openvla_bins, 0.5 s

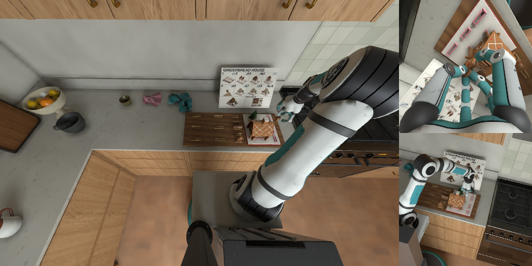R 497 -117 806, 0 34 94, -98 -20 8, 4, tips 0 -7 145, 41 -13 147, 6 10 143, -6 10 143, -37 -12 147. Camera 851, 0 -51 -86

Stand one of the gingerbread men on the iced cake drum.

156 167 188 138 117 95 0 128 128 128 128 128 128 128 128 128 128 128 128 128 128 128
